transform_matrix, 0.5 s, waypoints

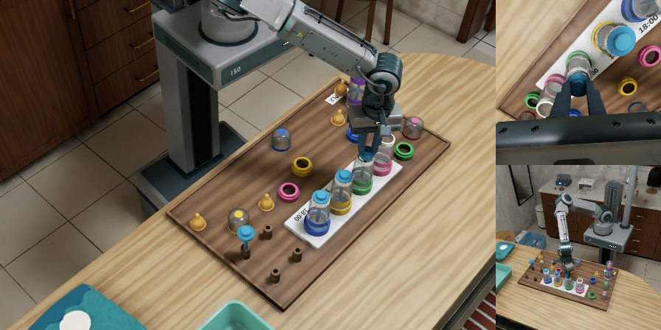R 608 -32 167, 0 0 -100, -56 -83 0, 21. Base. Camera 1181 -906 1260, -49 43 -76, 65 76 1
matrix: 0.827 -0.562 0.003 0.608 -0.562 -0.827 0.002 -0.032 0.001 -0.003 -1.000 0.167; gripper: 0.021
base: 0.000 0.000 0.000

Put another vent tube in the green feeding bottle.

matrix: 0.827 -0.562 0.003 0.608 -0.562 -0.827 0.003 -0.032 0.001 -0.004 -1.000 0.152; gripper: 0.012
